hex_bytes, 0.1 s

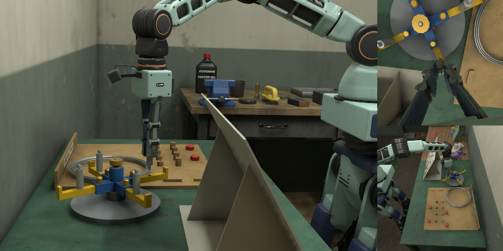R -80 270 1006, 0 100 0, -48 0 88, 14. Base. Camera 1249, 1 21 98, 100 -4 0

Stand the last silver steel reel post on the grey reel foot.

7FD7F9820800800800F2D800800800
